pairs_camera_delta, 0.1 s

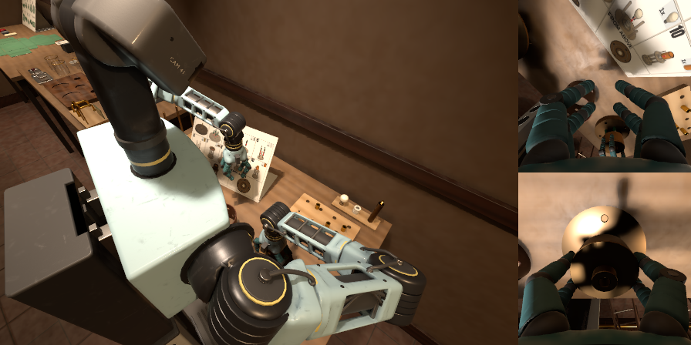R 41 275 811, -2 69 72, 75 49 -44, 74, tips 19 -44 131, 19 45 131, -19 43 131, -19 -44 131. L -89 1 916, -2 69 72, 94 -22 24, 27, tips 19 22 131, 19 -21 131, -19 -21 131, -19 21 131. Base. Camera 857, 2 -69 -72

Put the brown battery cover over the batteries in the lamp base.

R: position x=-1 y=+5 z=+5 rotation rx=+0.1 ry=+0.0 rz=+0.0 grip=-14 thumb thumb_x=+0 thumb_y=+11 thumb_z=+0 index index_x=+0 index_y=-21 index_z=-1 middle middle_x=+0 middle_y=-18 middle_z=-1 ring ring_x=+0 ring_y=+19 ring_z=-1 | L: position x=+0 y=+0 z=+0 rotation rx=+0.0 ry=+0.0 rz=+0.0 grip=+1 thumb thumb_x=+0 thumb_y=+0 thumb_z=+0 index index_x=+0 index_y=+0 index_z=+0 middle middle_x=+0 middle_y=+0 middle_z=+0 ring ring_x=+0 ring_y=+0 ring_z=+0 | base forward=+0 left=+0 turn_left=+0.0
